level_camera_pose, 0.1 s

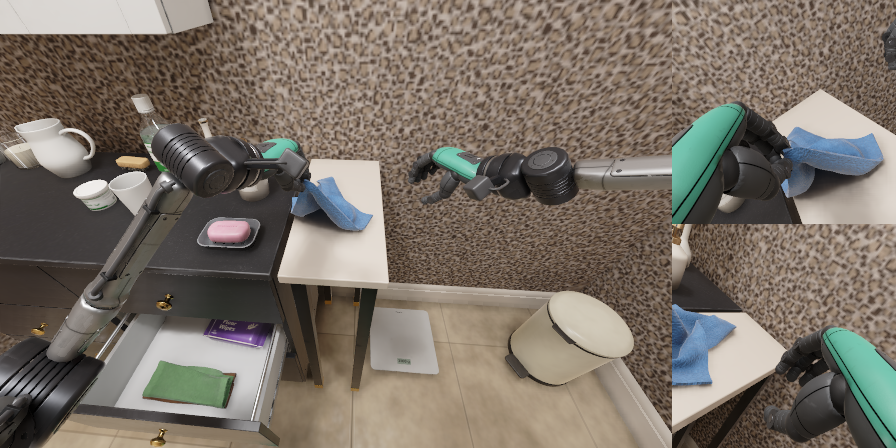R 175 319 438, -31 88 35, -36 -45 82, 36, tips 14 22 124, 21 72 125, 4 72 125, -13 73 122, -27 75 109. L -67 278 389, 25 92 29, -22 35 -91, 0, tips 14 -49 120, 20 -60 126, 5 -53 123, -13 -52 122, -28 -54 109. Base. Head 4 35. Camera 1272, -1 69 72, 100 1 0
R544580360469588535464455582036t500500500i500500500m500500500r500500500l500500500 L483570347525592529478535409000t500500500i500500500m500500500r500500500l500500500 B500500500 E500500

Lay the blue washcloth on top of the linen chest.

R540581360468590529457459581036 Lt505483491i500519493m500502499
